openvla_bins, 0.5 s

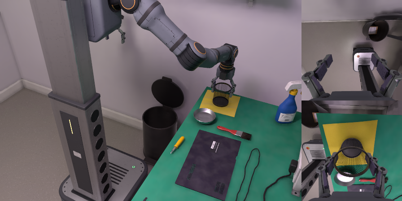R 360 -43 1502, 1 79 61, 88 28 -37, 79. L -224 -373 1872, 0 79 61, 88 28 -37, 106. Camera 1706, -1 -79 -61

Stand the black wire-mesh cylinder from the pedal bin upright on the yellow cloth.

128 129 129 128 128 128 254 128 128 128 128 128 128 255
